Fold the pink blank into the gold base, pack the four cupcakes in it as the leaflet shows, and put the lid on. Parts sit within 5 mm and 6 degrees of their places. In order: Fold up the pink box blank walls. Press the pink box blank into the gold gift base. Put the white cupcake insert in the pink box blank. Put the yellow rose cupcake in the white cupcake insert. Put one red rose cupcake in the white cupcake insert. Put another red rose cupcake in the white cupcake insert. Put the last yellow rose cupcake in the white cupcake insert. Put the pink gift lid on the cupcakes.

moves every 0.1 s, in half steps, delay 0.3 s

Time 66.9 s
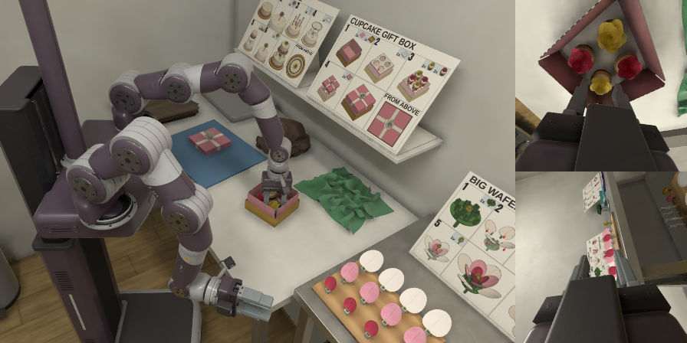C539 R516717384594500467500600500048e467649401 L524734494499600500600501506046e489617500

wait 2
L498466501
L496434507
L484422525
L471430546500502500500
L456456572500504500500
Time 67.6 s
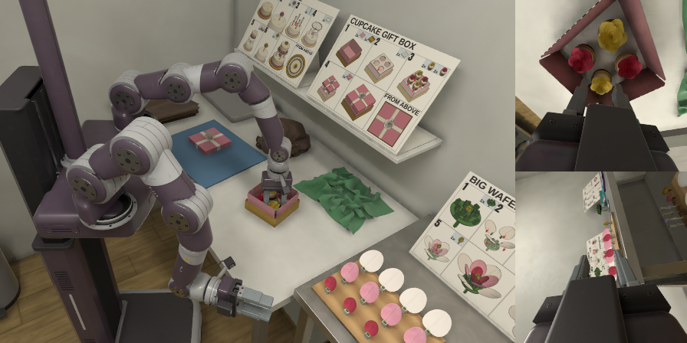C539 R517717384594500467500600500048e467649401 L524729494500600500600500506046e487611501

L446484590500504500517
L438498596500504500500
L438500598502504500500
L436502598501504502500
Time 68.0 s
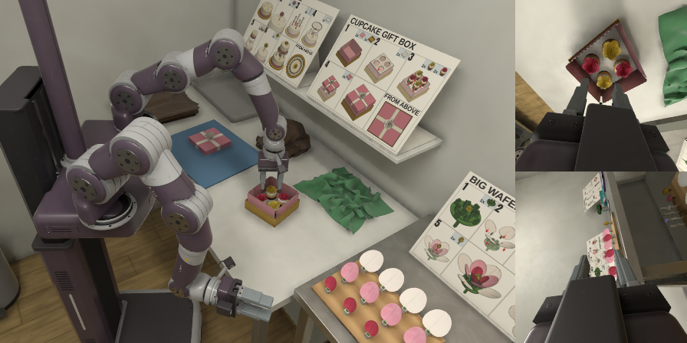C539 R516717384594500467500600500048e467649401 L518718505501600500600499504048e482600510

L438504598501504502500
L437504600502504500500
L437504600502504500500
L440502599502504500500
